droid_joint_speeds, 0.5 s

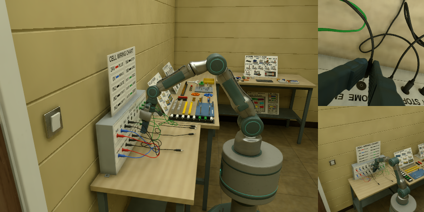R joints -13 27 95 13 44 -3, 631 176 93, 21 21 -96, -15 97 18, 8. Torso joints 28. Base. Camera 124 1365 716, 30 -89 -34, -95 -32 0

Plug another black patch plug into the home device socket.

[0.00, 0.01, 0.00, -0.01, -0.01, 0.03, 0.95, 0.000, 0.000, 0.000, 0.000]
